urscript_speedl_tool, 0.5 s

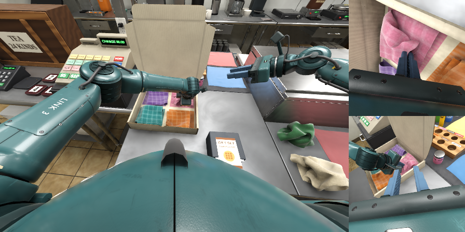R 233 263 424, -73 48 49, 55 0 83, 30. L 45 466 488, -11 83 54, -1 54 -84, 2. Base. Head 0 52. Camera 498, 0 79 62, 100 0 0

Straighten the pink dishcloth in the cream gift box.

speedl(in_tool([0.000, 0.000, 0.000, 0.00, 0.00, 0.00]), a=5) # right
rq_move(186) # right
speedl(in_tool([-0.007, -0.011, -0.019, 0.00, 0.30, -0.02]), a=5) # left
rq_move(255) # left
set_base([0.000, 0.000, 0.000])
set_head([0.00, 0.00])
